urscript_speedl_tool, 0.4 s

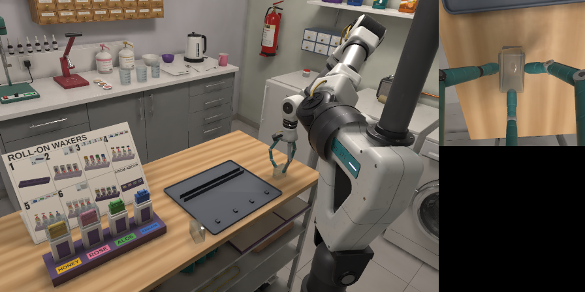R 321 760 1174, 0 100 0, -12 0 99, 40, tips 0 -27 199, 23 13 199, -23 13 199. Base. Camera 811, 3 49 87, 100 -6 0

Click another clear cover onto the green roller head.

speedl(in_tool([0.000, 0.000, 0.000, 0.00, 0.00, 0.00]), a=5)
rq_move(225)
set_thumb([0.000, 0.049, -0.016])
set_index([-0.062, -0.035, -0.021])
set_middle([0.059, -0.033, -0.021])
set_base([0.000, 0.000, 0.000])
